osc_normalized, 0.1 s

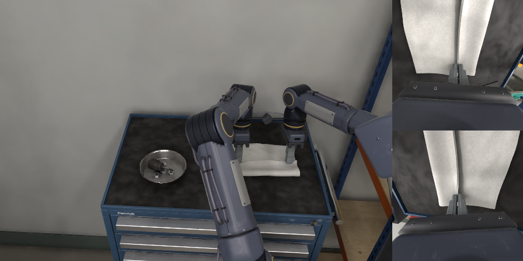R 546 40 27, -21 -1 -98, 98 6 -21, 2. L 537 207 28, -21 -2 -98, -98 -6 21, 3. Camera -370 301 891, 77 4 -64, 6 -100 1

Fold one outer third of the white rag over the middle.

[0.000, 0.000, 0.000, 0.000, 0.000, 0.000, 1.00, 0.000, 0.000, 0.000, 0.000, 0.000, 0.000, 1.00]
